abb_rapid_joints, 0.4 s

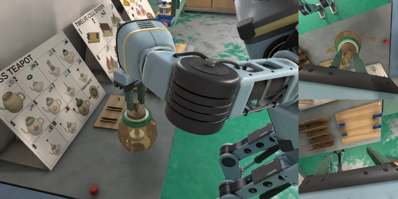R joints 6 128 32 111 124 -82 37, 434 -342 1072, 0 0 -100, 0 -100 0, 110. L joints 140 53 -106 115 -78 86 30, 460 249 965, 0 0 -100, 50 86 0, 35. Torso joints 386. Base. Camera 283 830 1409, 19 -79 -58, -97 -23 0
T_ROB_R: MoveAbsJ [6.4,127.9,31.9,111.4,124.1,-81.7,36.6], vmax, fine, tool0;
T_ROB_R: g_MoveTo 110.0;
T_ROB_L: MoveAbsJ [139.6,52.7,-105.9,114.9,-78.1,85.8,29.7], vmax, fine, tool0;
T_ROB_L: g_MoveTo 34.5;
Set_torso [385.8];
Set_base [0.0,0.0,0.0];

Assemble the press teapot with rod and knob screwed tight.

T_ROB_R: MoveAbsJ [6.7,127.9,32.0,111.3,124.3,-81.9,36.6], vmax, fine, tool0;
T_ROB_L: MoveAbsJ [142.4,52.2,-108.8,114.8,-76.8,84.4,77.5], vmax, fine, tool0;
Set_torso [384.1];
Set_base [-0.2,0.2,0.0];
